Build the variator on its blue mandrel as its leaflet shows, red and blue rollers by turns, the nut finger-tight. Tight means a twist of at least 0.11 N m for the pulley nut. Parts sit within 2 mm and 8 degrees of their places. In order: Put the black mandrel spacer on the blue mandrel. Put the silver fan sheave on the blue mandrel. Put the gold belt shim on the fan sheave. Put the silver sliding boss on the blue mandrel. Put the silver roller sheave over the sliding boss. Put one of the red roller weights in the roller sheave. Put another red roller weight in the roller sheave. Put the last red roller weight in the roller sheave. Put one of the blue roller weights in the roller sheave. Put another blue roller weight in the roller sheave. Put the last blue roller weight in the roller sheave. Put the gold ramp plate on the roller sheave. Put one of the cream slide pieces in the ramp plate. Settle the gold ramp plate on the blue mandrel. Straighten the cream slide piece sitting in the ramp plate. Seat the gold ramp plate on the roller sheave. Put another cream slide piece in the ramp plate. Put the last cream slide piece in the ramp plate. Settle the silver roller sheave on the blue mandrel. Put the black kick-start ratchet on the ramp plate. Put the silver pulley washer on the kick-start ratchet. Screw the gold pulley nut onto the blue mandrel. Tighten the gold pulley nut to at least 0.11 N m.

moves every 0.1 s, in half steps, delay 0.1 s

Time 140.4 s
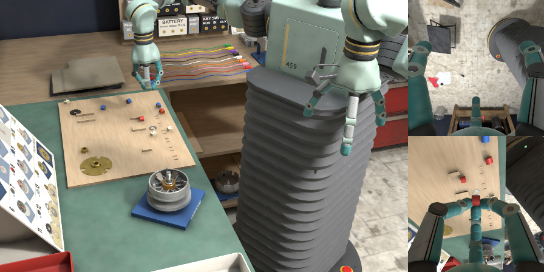C533 R457669582508599492592490461004t500486646i511507646m498501644e472611655 L569617446500600500427500568142t500582647i571459647m429459647e637576438

R535494346486476493500
R538496347486476493500t500513493i488485490m507497496
R538496347484476494500e435532372
R538496347484476494500e444532368
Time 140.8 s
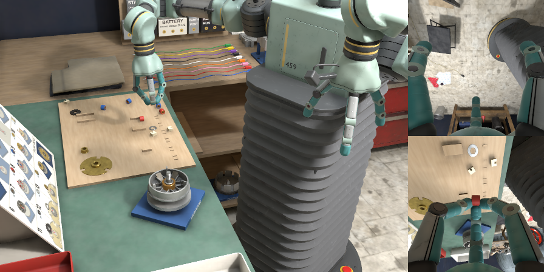C533 R463669556514598486596483476004t500486646i511507646m498501644e459618634 L569617446500600500427500568142t500582647i571459647m429459647e637576438

R538496349484476496500e453528363
R540498348484476496500m506497496
R542498348482476496500
R542498348482476496500
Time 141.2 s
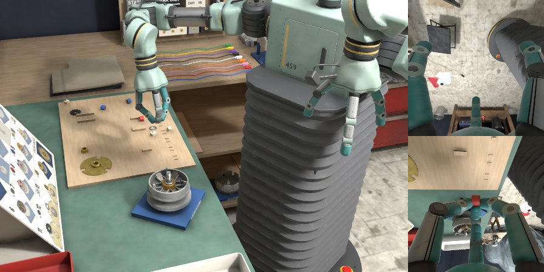C533 R470669530519596480597479491004t500486646i511507646m498501644e452623611 L569617446500600500427500568142t500582647i571459647m429459647e637576439

R543496350482476496500m505497497
R545496349483476498500
R545496351481476499500
R545498351481476499500
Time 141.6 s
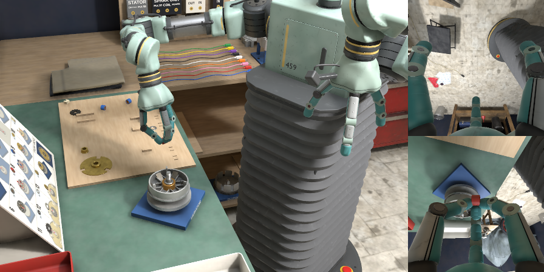C533 R477669504524593474597477507004t500486646i511507646m498501644e451626587 L569617446500600500427500568142t500582647i571459647m429459647e637576439

R542498363483478498500m504498498
R538500378485482498500
R529504407487486499500
R519512441490492501500
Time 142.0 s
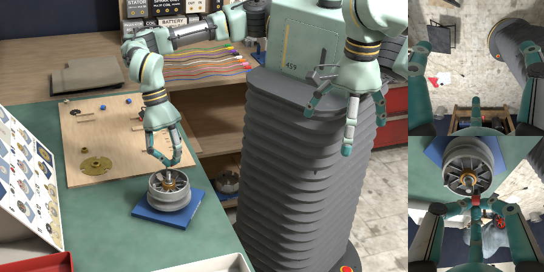C533 R483669482529591469595477521004t500486646i511507646m498501644e455629569 L569617445500600500427500568142t500582647i571459647m429459647e637576439

R511514470
R504508491496498501500
R502502499
hold
